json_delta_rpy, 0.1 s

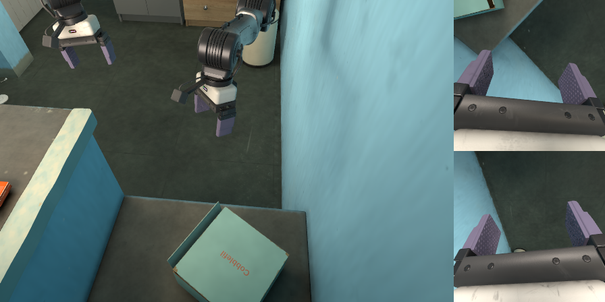R 437 -82 378, 6 18 -98, 45 -88 -13, 94. L 436 287 333, 20 -1 -98, -49 -87 -9, 94. Base. Camera 877 566 863, -54 -30 -78, -48 88 0

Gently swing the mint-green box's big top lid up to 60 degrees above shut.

{"left": {"position": {"x": -1.1, "y": 4.2, "z": -15.1}, "rotation": {"roll": 2.4, "pitch": -2.2, "yaw": -1.9}}}
